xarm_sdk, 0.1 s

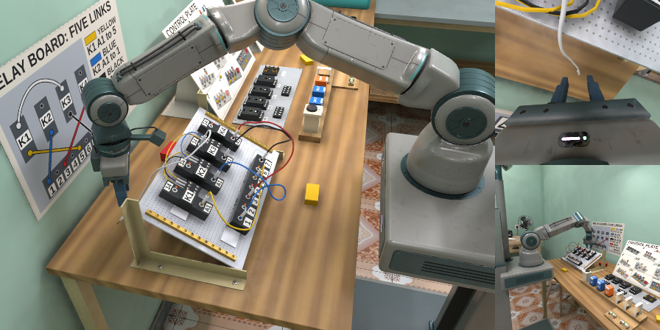R 703 187 85, 5 1 -100, -42 91 -1, 36. Base. Camera 280 762 708, 20 -75 -64, -97 -25 -1
arm.set_servo_cartesian([702.5, 186.9, 85.2, -179.3, 2.6, -155.0])
arm.set_gripper_position(276)
base.move(0.0, 0.0, 0.0)

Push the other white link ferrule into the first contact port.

arm.set_servo_cartesian([702.8, 187.0, 62.0, -180.0, 1.7, -156.0])
